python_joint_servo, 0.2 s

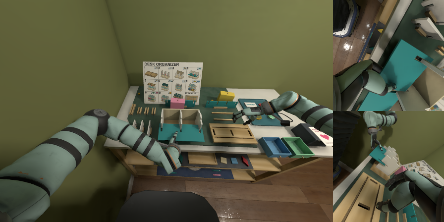R joints 48 74 -51 73 -71 79 76, 490 -373 936, 0 15 -99, 26 95 14, 40, tips 12 12 104, 18 65 106, 3 66 105. L joints 75 21 -102 110 38 -98 -37, 434 -38 890, 96 -26 -2, 3 3 100, 1, tips 13 -32 104, 17 -44 105, 3 -46 105. Torso joints 284. Base. Camera 120 1 1412, 68 3 -74, 4 -100 0
right.servo_j([0.833, 1.299, -0.896, 1.277, -1.234, 1.380, 1.331])
right.gripper.move(0.040)
right.move_thumb(0.012, 0.012, 0.104)
right.move_index(0.018, 0.065, 0.106)
right.move_middle(0.003, 0.066, 0.105)
left.servo_j([1.310, 0.361, -1.780, 1.921, 0.663, -1.713, -0.651])
left.gripper.move(0.001)
left.move_thumb(0.013, -0.032, 0.104)
left.move_index(0.017, -0.044, 0.105)
left.move_middle(0.003, -0.046, 0.105)
torso.move(0.284)
base.move(0.000, 0.000, 0.000)

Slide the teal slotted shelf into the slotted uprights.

right.move_thumb(0.013, 0.012, 0.104)
right.move_index(0.019, 0.066, 0.106)
right.move_middle(0.004, 0.066, 0.105)
left.servo_j([1.317, 0.365, -1.780, 1.907, 0.657, -1.686, -0.664])
left.gripper.move(0.000)
left.move_thumb(0.015, -0.047, 0.098)
left.move_index(0.016, -0.032, 0.099)
left.move_middle(0.004, -0.041, 0.102)
